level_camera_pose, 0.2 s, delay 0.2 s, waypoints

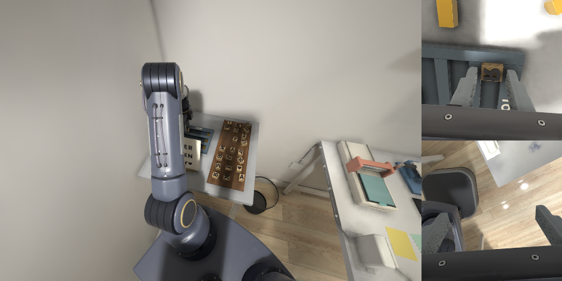R 530 249 -60, 0 100 0, 81 0 -59, 110. L -139 640 596, 0 100 0, 25 1 97, 36. Base. Head 36 52. Camera 1483, 0 79 62, 100 0 0
R633562235500600500581500441110 L465660399500600500525501597036 B500500500 E500500

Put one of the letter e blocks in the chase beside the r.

L476654399500600500515500599036 B500500499 E499500
